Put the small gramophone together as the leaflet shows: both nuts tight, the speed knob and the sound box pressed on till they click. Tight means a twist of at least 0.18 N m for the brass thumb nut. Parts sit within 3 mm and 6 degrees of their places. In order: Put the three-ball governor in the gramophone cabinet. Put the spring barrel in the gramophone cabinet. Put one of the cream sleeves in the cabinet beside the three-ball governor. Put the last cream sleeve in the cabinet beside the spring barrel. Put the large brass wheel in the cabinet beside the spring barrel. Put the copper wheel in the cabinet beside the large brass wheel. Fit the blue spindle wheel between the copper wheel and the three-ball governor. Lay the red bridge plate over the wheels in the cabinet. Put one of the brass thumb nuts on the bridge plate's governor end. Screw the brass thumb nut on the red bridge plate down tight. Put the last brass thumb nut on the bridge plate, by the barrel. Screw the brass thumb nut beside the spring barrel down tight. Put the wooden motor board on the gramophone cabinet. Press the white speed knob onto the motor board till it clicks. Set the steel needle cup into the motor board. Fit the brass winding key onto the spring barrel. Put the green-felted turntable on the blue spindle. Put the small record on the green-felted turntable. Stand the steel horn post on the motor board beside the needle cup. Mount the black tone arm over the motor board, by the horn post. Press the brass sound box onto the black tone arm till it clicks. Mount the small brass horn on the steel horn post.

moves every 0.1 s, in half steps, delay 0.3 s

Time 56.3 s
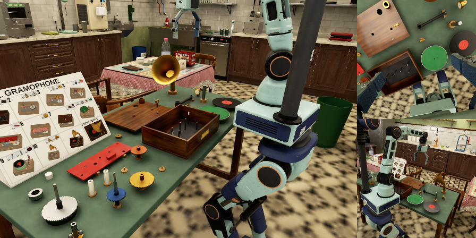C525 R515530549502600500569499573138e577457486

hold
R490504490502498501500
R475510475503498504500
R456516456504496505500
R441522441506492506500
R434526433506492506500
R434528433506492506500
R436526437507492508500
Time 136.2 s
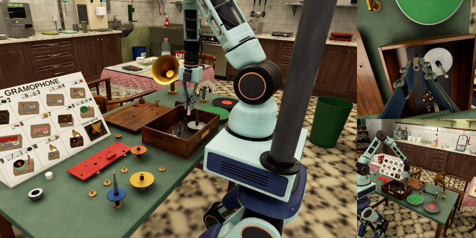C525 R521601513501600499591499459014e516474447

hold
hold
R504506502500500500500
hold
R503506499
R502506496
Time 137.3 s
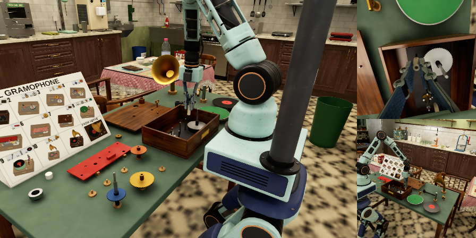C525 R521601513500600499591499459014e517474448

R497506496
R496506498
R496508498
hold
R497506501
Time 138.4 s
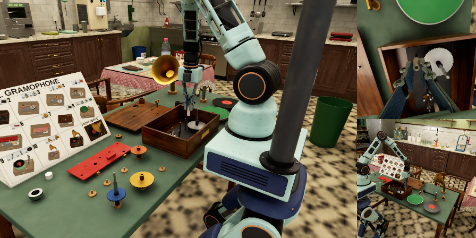C525 R520602514501600498591498459014e516475448

R500506500
R500506500
R500506500
R500506500
R500506500
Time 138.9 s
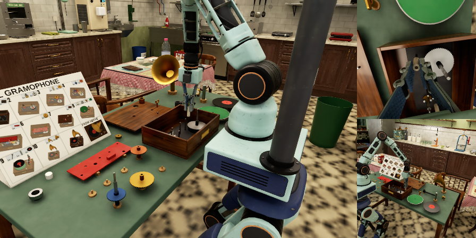C525 R520603514500600498591499459014e516475449

R500508500
R500508500498500499500
R500506500
R498506499
R498506499
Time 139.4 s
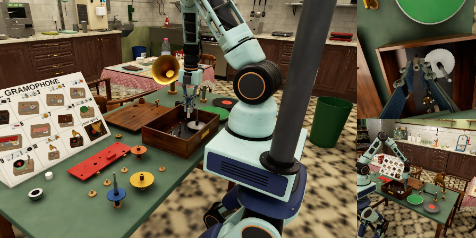C525 R520605514501600498591499459014e516476450

R500506500
R500506500
R500506500
R501506498501500498500
R501506498
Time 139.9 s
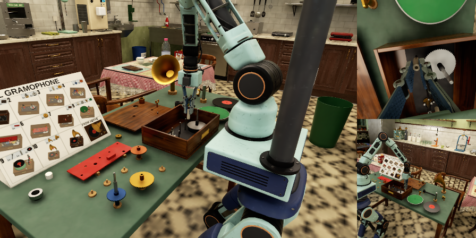C525 R520607514501600497591498459014e515477451

R500506500
R500506500
R500506500
R500506500
R500506500
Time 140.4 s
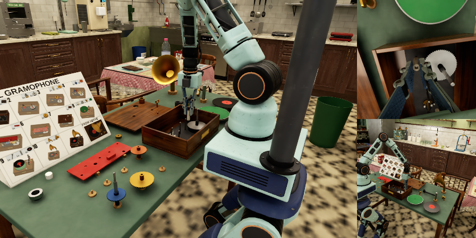C525 R520609514502600498591497459014e514478451

R500506500
R500506500
R500506500
R500506500
R500506500
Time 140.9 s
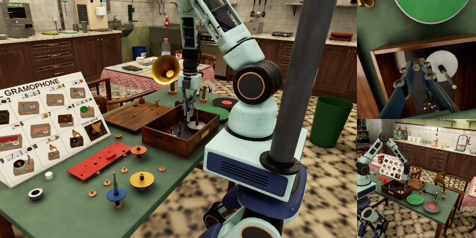C525 R520610514502600497591497459014e514479452

R500506500
R500506500
R500506500
R500506500
R500506500
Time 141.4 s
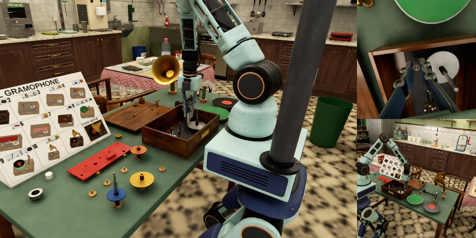C525 R520612514502600497591497459014e513480453

R500506500
R500506500
R500506500499500497500
R500506500
R501506498
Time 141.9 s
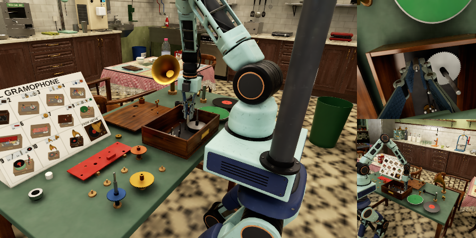C525 R520614514502600497591497459014e513480454

R501508498
R501510498
hold
R501508498
R501506498499500502500
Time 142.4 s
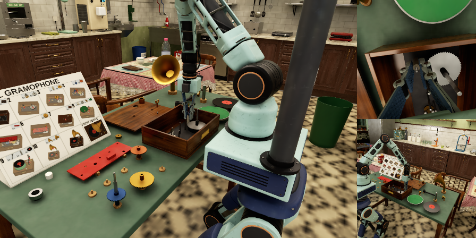C525 R520614514502600497591497459014e512481454

hold
R500500500
R499500502499500497500
hold
R500500500
hold
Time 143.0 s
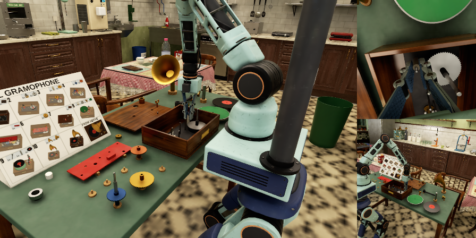C525 R520614514502600497591497459014e513481455

R500500500500500500514
hold
hold
hold
hold
hold
